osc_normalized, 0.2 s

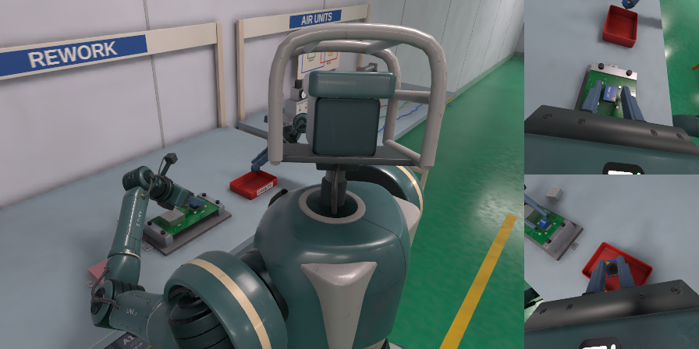R 538 -353 91, 52 51 -68, 71 -70 1, 21. L 534 -99 68, 3 -77 -64, -100 -5 1, 35. Base. Camera -220 422 655, 60 -64 -49, -72 -69 1

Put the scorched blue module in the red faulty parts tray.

[0.000, 0.000, 0.000, 0.000, 0.000, 0.000, 1.00, 0.000, 0.000, 0.000, 0.000, 0.000, 0.000, 0.37, 0.000, 0.000, 0.000]
